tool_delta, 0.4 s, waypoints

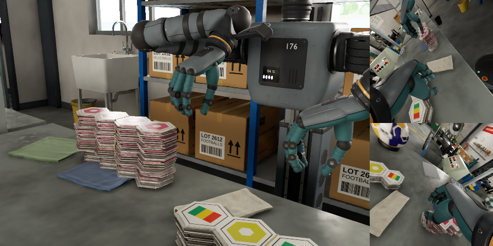R 24 167 715, -9 99 -6, -80 -10 -59, 30, tips 15 25 124, 21 69 126, 4 69 125, -12 70 122, -27 72 109. L 219 223 542, -8 100 5, 82 9 -57, 23, tips 15 -28 124, 21 -66 125, 4 -66 125, -13 -66 122, -28 -68 110. Camera 369, 0 27 96, 100 0 0

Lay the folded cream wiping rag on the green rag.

R567456538496500507501t500500500i500500500m500500500r500500500l500500500 L476545467492499470499t500500500i500500500m500500500r500500500l500500500
